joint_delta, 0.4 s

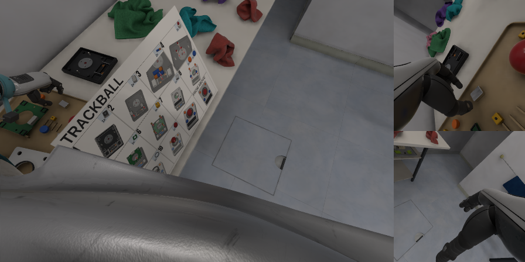R joints -7 53 26 130 54 -84 19, 392 -410 189, 0 0 -100, 100 0 0, 96, tips 15 -12 123, 21 106 124, 4 106 125. L joints -36 50 37 103 70 -45 -35, 334 561 52, 8 19 -98, -97 25 -3, 20, tips 15 -23 124, 15 -71 125, 6 -44 74. Torso joints 330. Base. Head 15 66. Camera 118 15 562, 39 11 -91, 26 -97 0

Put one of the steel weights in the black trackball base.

L500498497501497502501499t500499500i500500500m500500500 B500500500
